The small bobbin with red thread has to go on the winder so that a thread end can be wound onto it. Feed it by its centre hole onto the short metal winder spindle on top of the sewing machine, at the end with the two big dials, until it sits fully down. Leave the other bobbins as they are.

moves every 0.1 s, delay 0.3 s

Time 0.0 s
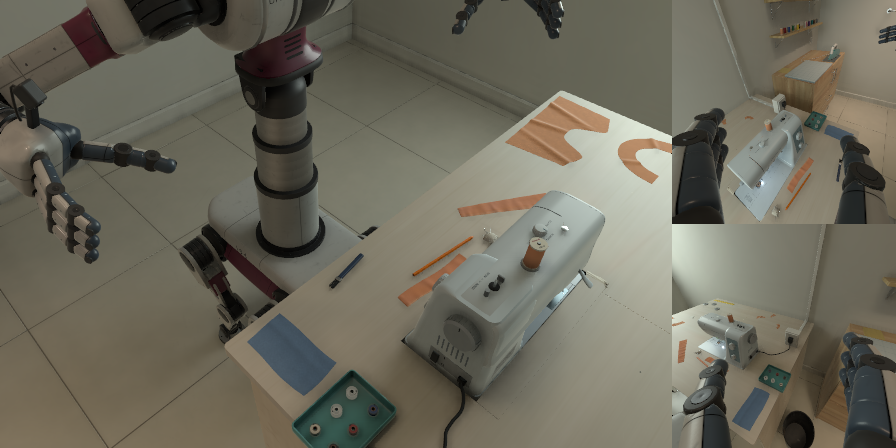C546 R439603362589533467469490405126t500425645i523574647m500574647r477574647e351621441 L568595459488538408403516520126t500576645i523426647m500426647r477426647e578547588

hold
Ri500503499r500503499
Ri500511495r500511495
Ri500517491r500517491
Ri500521487r500521487
Ri500516489r500516489
Ri500511492r500511492
Ri500507495r500507495
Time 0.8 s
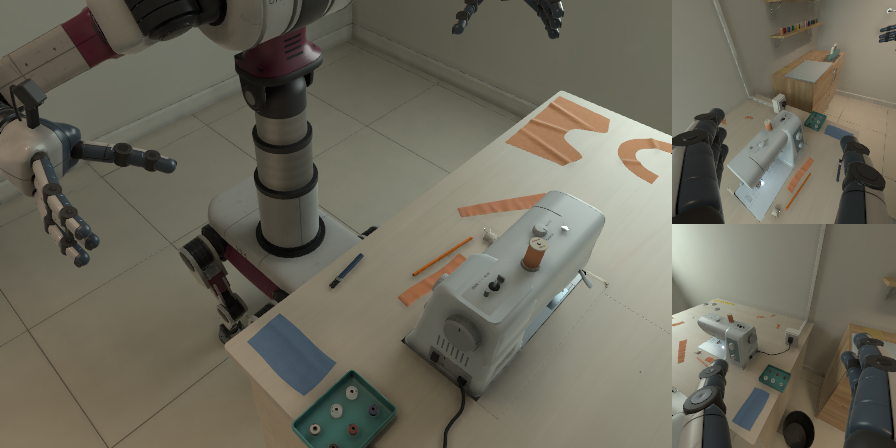C546 R439603362589533467469490405126t500425645i523589639m500574647r477589639e351621441 L568595459488538408403516520126t500576645i523426647m500426647r477426647e578547588

hold
Rt500501500i500502498m500499500r500502498
R504506499t500505500m500495500
R509515496501500502500t500506500m500495500
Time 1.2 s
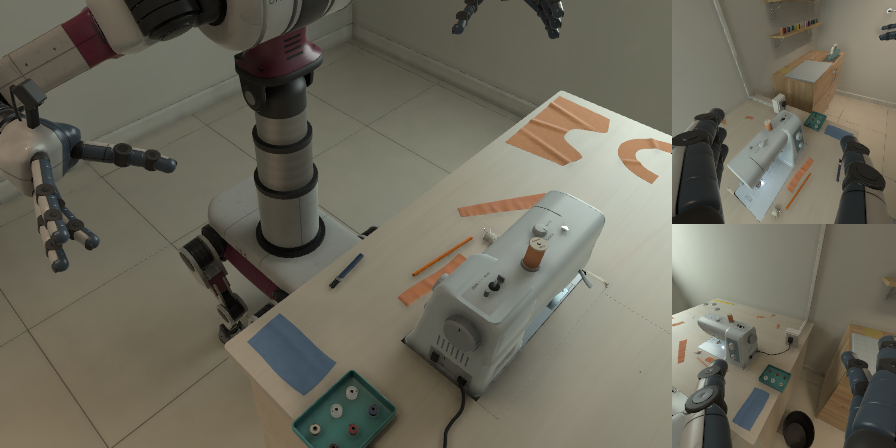C546 R439603362589533467469490405126t500424645i523602630m500574647r477602630e351621441 L568595459488538408403516520126t500576645i523426647m500426647r477426647e578547588

R517526493501499503500t500511500m500489500
R524536490502499504500t500511500m500489500
R527543489502499505500t500509500m500489500
R528545489502499506500t500507499m500490499
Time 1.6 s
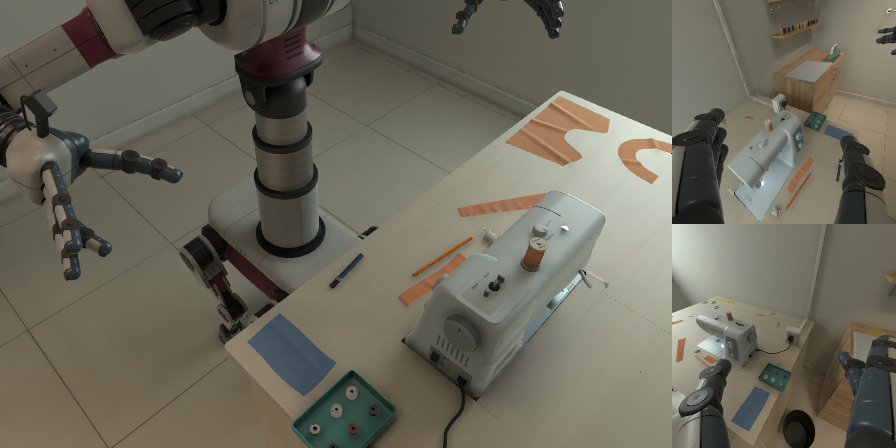C546 R443608361588535468470490405118t500431645i523598633m500567647r477598633e352621440 L568595459488538408403516520126t500576645i523426647m500426647r477426647e578547588

R528545490502499506500t500506499m500489499e504485476
R529545490503498506500t500506500m500489500
R528546490503499507500t500507500m500488500
R528545489502499507500t500508500m500487500
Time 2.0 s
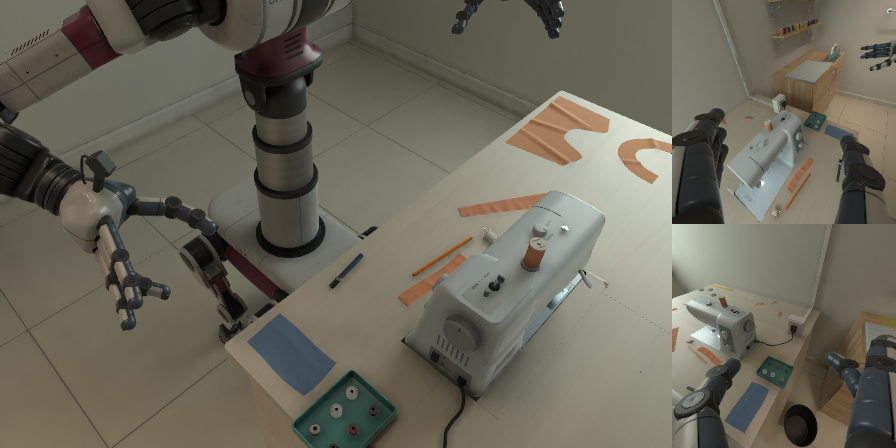C546 R454627356586542471473491404093t500441645i523598633m500552646r477598633e353617432 L568595459488538408403516520126t500576645i523426647m500426647r477426647e578547588

R529545490502499507500t500509500m500488500
R529545490503498506500t500509500m500488500
R526541491503499506500t500509500m500488500
R521534493502499506500t500509500m500488500
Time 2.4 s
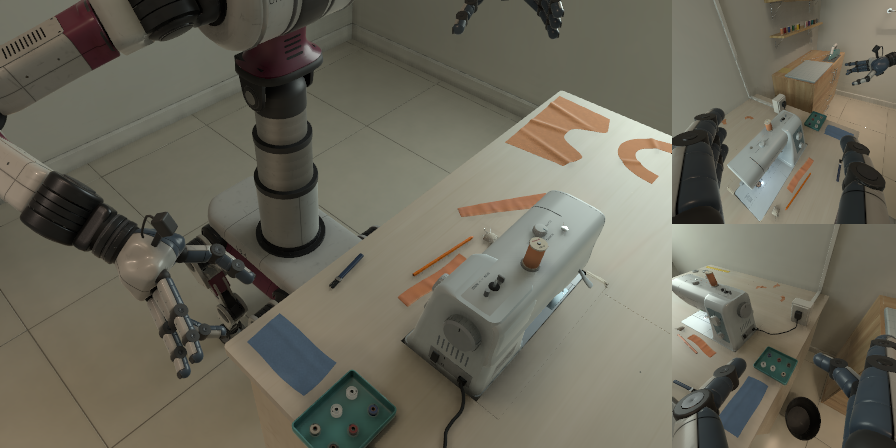C546 R467646352582551475476492403071t500449645i523598633m500538646r477598633e358610417 L568595459488538408403516520126t500576645i523426647m500426647r477426647e578547588

R518528495502499505500t500509500m500494500
R516526494502499504500t500511500m500495500
R515527491501500505500t500511500m500496500
R517530491501500506500t500512500m500497500
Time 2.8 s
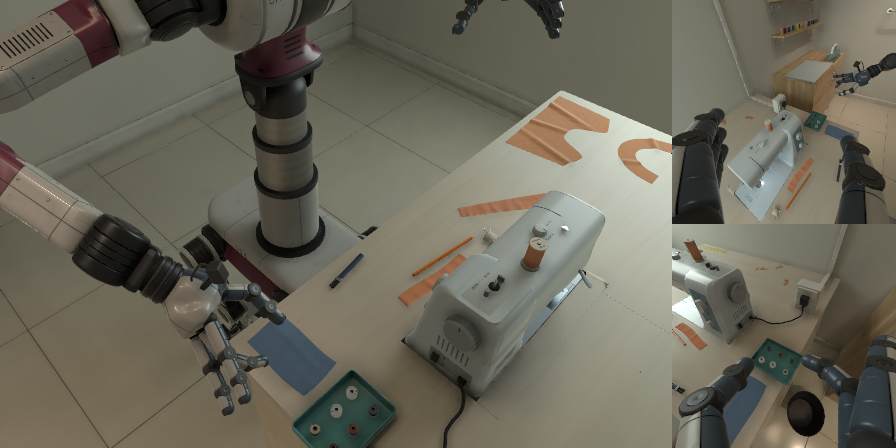C546 R476661350579558480479494402049t500459645i523598633m500525647r477598633e368597401 L568595459488538408403516520126t500576645i523426647m500426647r477426647e578547588

R520532494502499506500t500512499
R523537494503498507500t500508498i500503497m500487496r500503497
R527542493504498508500t500504500i500505496m500499500r500505496e544518479
R529546493504498509500t500507498i500504496m500492497r500504496e547524481
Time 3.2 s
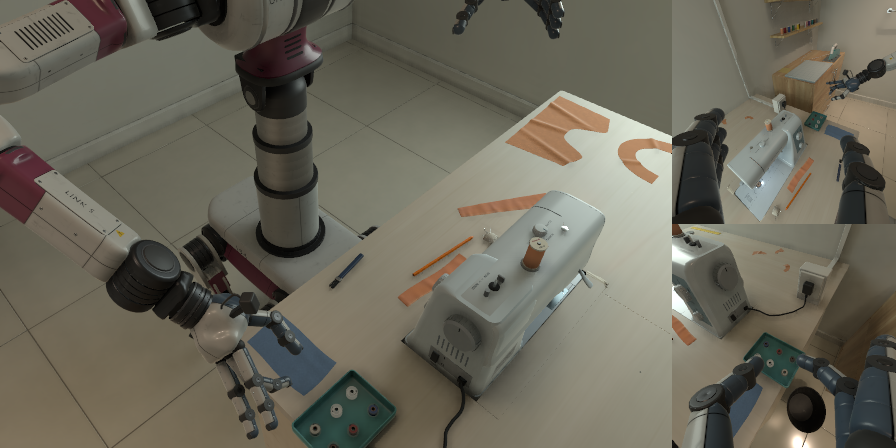C546 R483673347574564482481495402033t500471645i523598633m500522647r477598633e385587388 L568595459488538408403516520126t500576645i523426647m500426647r477426647e578547588

R527545494504498509500t500502501m500506502e547523485
R522535495503498508500i500504496r500504496e540518490
R515525497502498507500i500504496r500504496e530513494
R508515498i500504496r500504496e517509497
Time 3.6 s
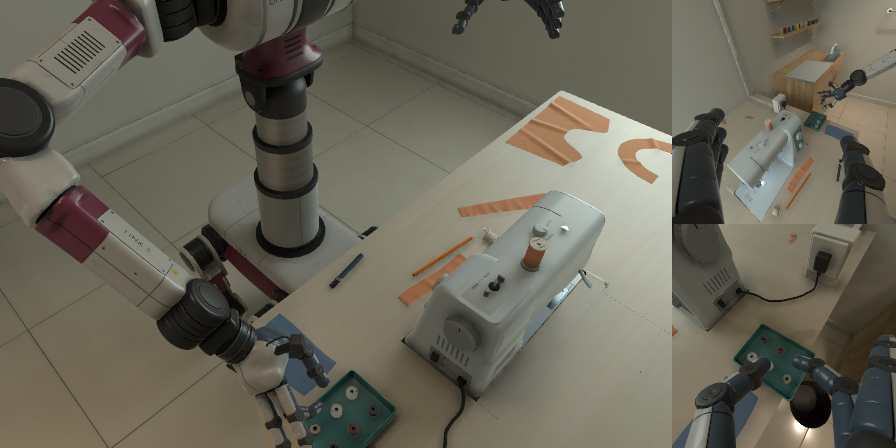C546 R495692344567574489485499401020t500478644i523599633m500516645r477599633e404596380 L568595459488538408403516520126t500576645i523426647m500426647r477426647e578547588

R504508498500500502500e508506499
R501503499
hold
R500500500i500504496r500504496
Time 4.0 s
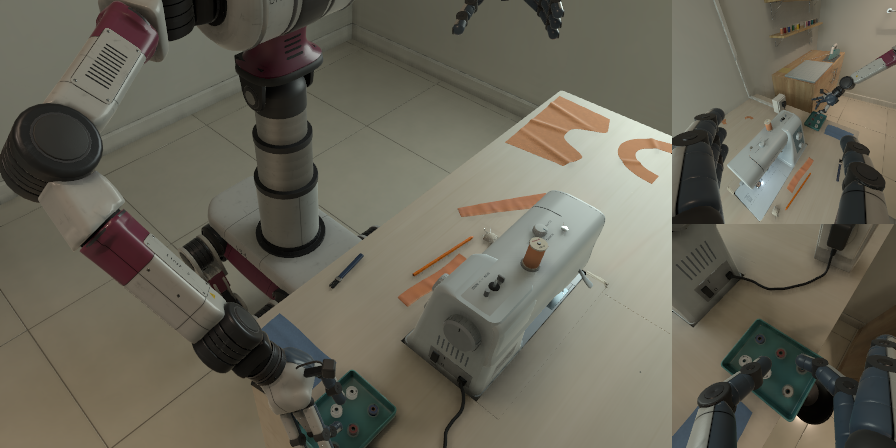C546 R499699343562578492487500401027t500477645i523598633m500521647r477598633e412601379 L568595459488538408403516520126t500576645i523426647m500426647r477426647e578548588

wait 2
R504503500
R511507501i500504496r500504496
R515513502e514512500
R513519503500500501500e514518501
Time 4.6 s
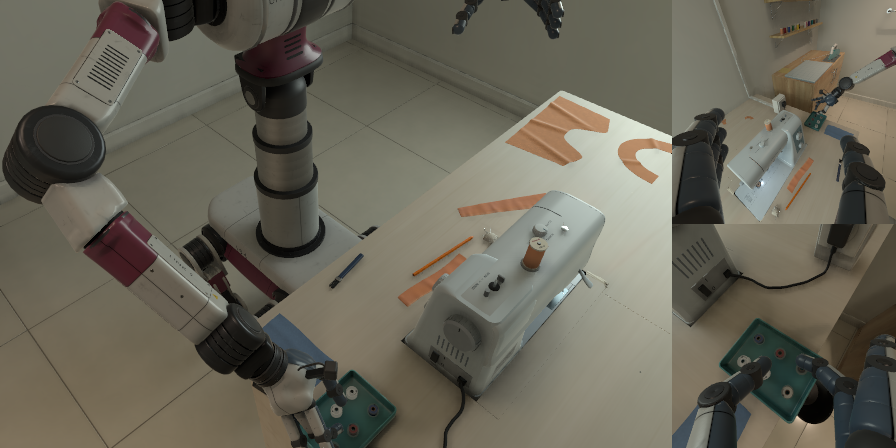C546 R499700343562578492487500401027t500477645i523598634m500521647r477598634e413601379 L568595459488538408403516520126t500576645i523426647m500426647r477426647e578547588

R508523502
R505525501
R502522500i500504497r500504497
R500516500
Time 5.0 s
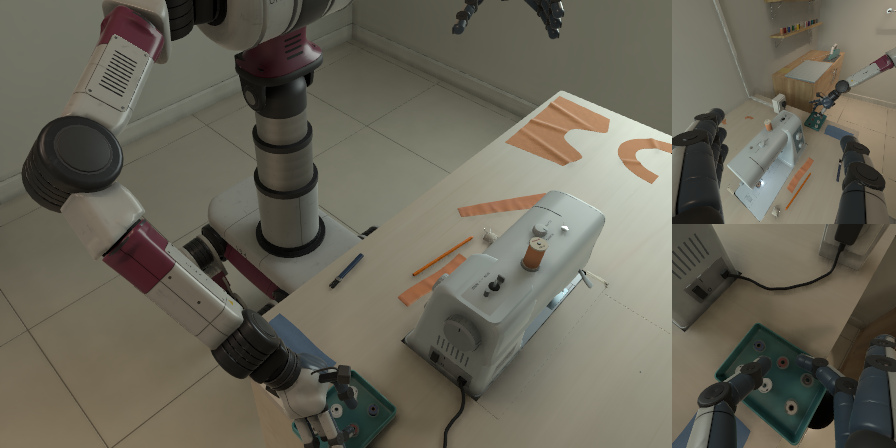C546 R505706344561579492487500401027t500477645i523597634m500521647r477597634e419608379 L568595459488538408403516520126t500576645i523426647m500426647r477426647e578548588

R500509500
Ri500504496r500504496
hold
Ri500504497r500504497
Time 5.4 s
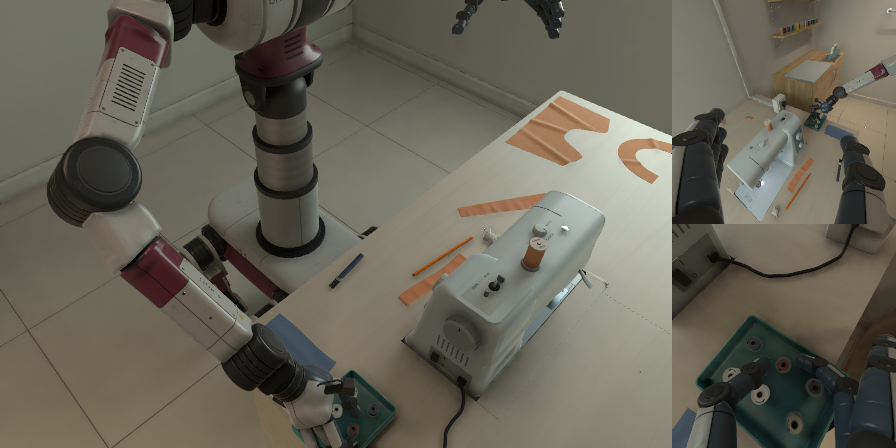C546 R505714344561579492487500401027t500477645i523599632m500521647r477599632e421615381 L568595459488538408403516520126t500576645i523426647m500426647r477426647e578548588

Ri500503498r500503498
Ri500503497r500503497
R499502500
R499504499i500502498r500502498
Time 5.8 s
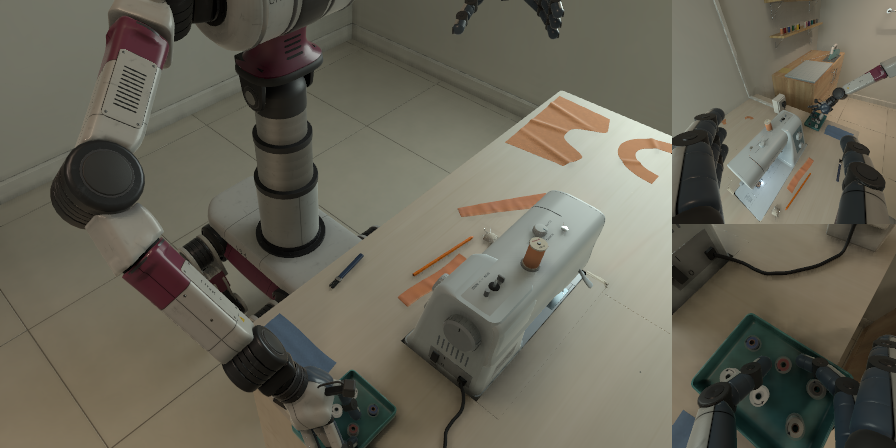C546 R506714344561579492487500401027t500477645i523601631m500521647r477601631e421615381 L568595459488538408403516520126t500576645i523426647m500426647r477426647e578548588

R499505499
R500505500e498509503
R500505501
R500500500e502497499
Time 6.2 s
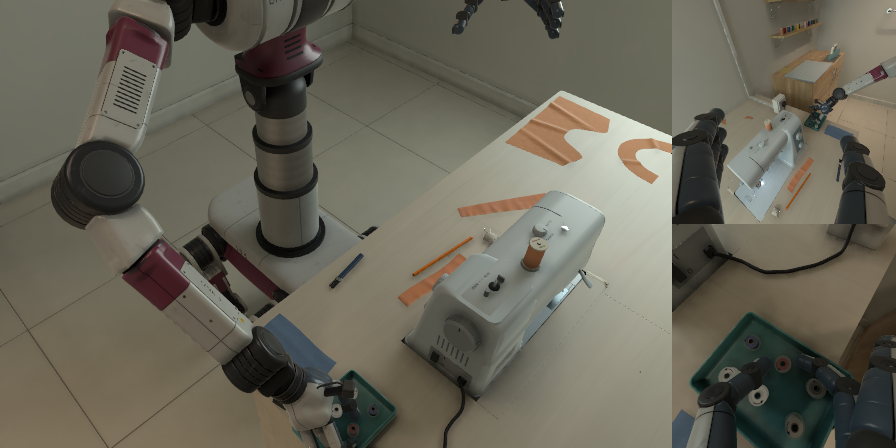C546 R505715344561579492487500401027t500477645i523600631m500521647r477600631e421616382 L568595459488538408403516520126t500576645i523426647m500426647r477426647e578548588

hold
hold
hold
hold
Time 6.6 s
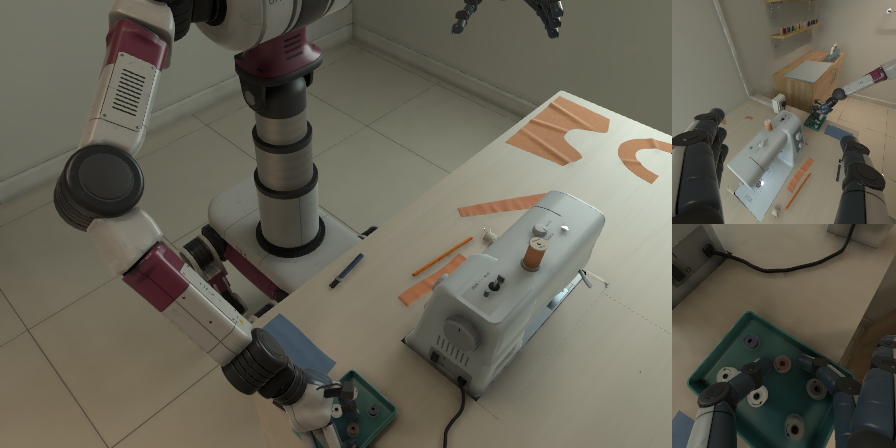C546 R505715344561579492487500401026t500477645i523601630m500521647r477601630e421616382 L568595459488538408403516520126t500576645i523426647m500426647r477426647e578547588

hold
R500500500t500506500i500501499m500495500r500501499
hold
Rt500506500m500495500
Rt500506500i500502498m500495500r500502498
